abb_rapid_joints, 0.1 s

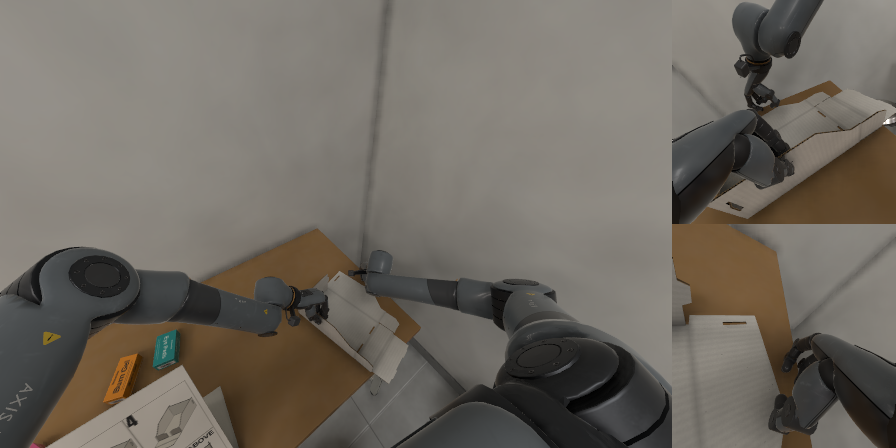R joints 23 55 -57 83 29 -48 72, 560 -356 15, -16 7 -98, 91 -38 -17, 18, tips 18 23 108, 26 70 109, 6 44 75, -13 40 66. L joints 92 13 -132 83 73 10 47, 471 -134 80, -24 -9 -97, -36 93 0, 0, tips 17 -39 123, 24 -53 125, 6 -51 124, -13 -49 121. Torso joints 845. Base. Camera 129 -35 760, 70 -31 -64, -41 -91 0
T_ROB_R: MoveAbsJ [23.3,55.2,-56.7,83.5,28.5,-47.9,72.1], vmax, fine, tool0;
T_ROB_R: g_MoveTo 17.8;
T_ROB_R: Set_thumb [17.5,22.6,108.0];
T_ROB_R: Set_index [26.1,70.0,108.5];
T_ROB_R: Set_middle [5.6,43.7,74.9];
T_ROB_R: Set_ring [-13.1,40.2,66.4];
T_ROB_L: MoveAbsJ [92.0,12.8,-132.5,83.1,73.2,9.5,47.2], vmax, fine, tool0;
T_ROB_L: g_MoveTo 0.0;
T_ROB_L: Set_thumb [16.7,-39.3,123.2];
T_ROB_L: Set_index [24.0,-52.9,124.9];
T_ROB_L: Set_middle [5.6,-51.4,124.0];
T_ROB_L: Set_ring [-12.7,-49.2,121.4];
Set_torso [845.4];
Set_base [0.0,0.0,0.0];

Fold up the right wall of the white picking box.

T_ROB_R: MoveAbsJ [23.3,54.3,-56.9,82.2,28.0,-47.3,72.2], vmax, fine, tool0;
T_ROB_R: Set_thumb [17.5,22.8,107.2];
T_ROB_R: Set_index [25.8,70.2,108.6];
T_ROB_R: Set_middle [5.6,43.7,74.8];
T_ROB_R: Set_ring [-13.1,39.5,66.6];
T_ROB_L: MoveAbsJ [91.4,12.3,-133.0,82.2,73.0,10.0,47.4], vmax, fine, tool0;
T_ROB_L: Set_thumb [22.9,-79.4,99.3];
T_ROB_L: Set_index [22.0,-26.9,111.0];
T_ROB_L: Set_middle [5.6,-40.0,117.9];
T_ROB_L: Set_ring [-11.9,-42.3,117.9];
